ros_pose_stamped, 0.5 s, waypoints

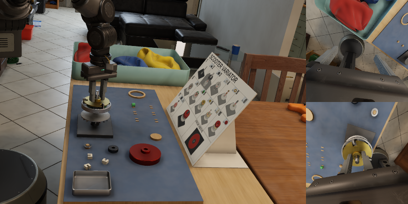R 287 -564 130, 0 0 -100, -99 -14 0, 28. L 386 -28 324, 0 0 -100, 0 -100 0, 110. Base. Camera -190 -1580 623, 52 75 -40, 85 -52 13
right_pose: {position: {x: 0.2867, y: -0.5641, z: 0.1299}, orientation: {x: -0.754, y: 0.657, z: 0.002, w: 0.001}}
right_gripper: {position: 0.0284}
left_pose: {position: {x: 0.3857, y: -0.0281, z: 0.3245}, orientation: {x: -1.000, y: 0.000, z: 0.001, w: 0.001}}
left_gripper: {position: 0.1100}
base: {forward: 0.0000, left: 0.0000, turn_left: 0.000}

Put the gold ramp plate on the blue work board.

right_pose: {position: {x: 0.2862, y: -0.5640, z: 0.1322}, orientation: {x: -0.754, y: 0.657, z: 0.001, w: 0.001}}
right_gripper: {position: 0.0227}
left_pose: {position: {x: 0.3857, y: -0.0282, z: 0.3244}, orientation: {x: -1.000, y: 0.000, z: 0.001, w: 0.001}}
